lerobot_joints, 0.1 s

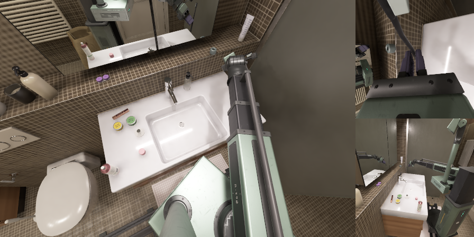R joints -37 86 107 -12 -39 -116, 650 426 1034, 70 36 -62, -11 -80 -59, 9. Torso joints 677. Base. Camera 2 214 1539, 34 32 -88, 69 -73 0
{"j1.pos": -37.3, "j2.pos": 86.0, "j3.pos": 107.5, "j4.pos": -12.2, "j5.pos": -39.3, "j6.pos": -115.5, "grip.pos": 10, "t1.pos": 677.5, "forward.pos": 0.0, "left.pos": 0.0, "turn_left.pos": 0.0}

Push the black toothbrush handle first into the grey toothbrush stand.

{"j1.pos": -40.1, "j2.pos": 92.1, "j3.pos": 113.3, "j4.pos": -19.2, "j5.pos": -33.7, "j6.pos": -125.8, "grip.pos": 0, "t1.pos": 677.5, "forward.pos": -0.1, "left.pos": 0.0, "turn_left.pos": 0.0}
